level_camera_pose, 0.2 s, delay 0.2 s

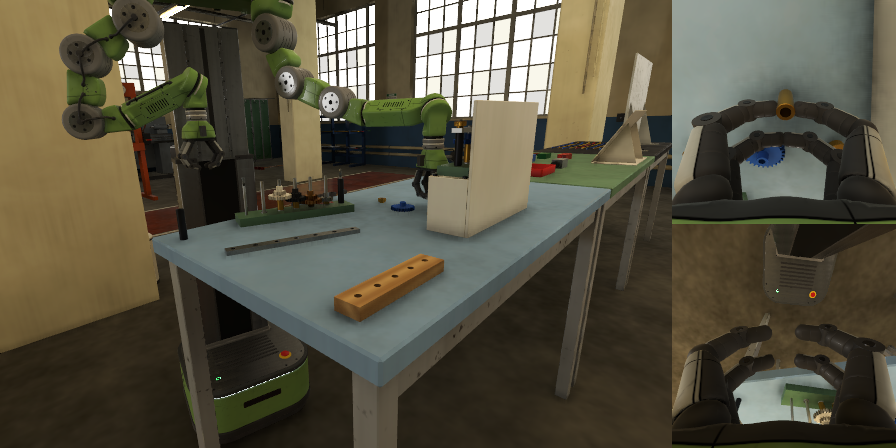R -421 136 1156, 0 100 0, 79 0 61, 22, tips 18 -19 131, 18 19 130, -18 19 130, -18 -19 130. L 273 233 1063, 0 100 0, 41 0 -91, 12, tips 18 15 130, 18 -13 130, -18 -6 127, -18 6 127. Base. Camera 1118, -1 27 96, 100 3 0
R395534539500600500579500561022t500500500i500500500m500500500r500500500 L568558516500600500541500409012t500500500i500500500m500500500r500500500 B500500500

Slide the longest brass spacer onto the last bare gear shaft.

Ri500500501 L568558516500600500541500409000t500498499i500504498m500498502r500502502
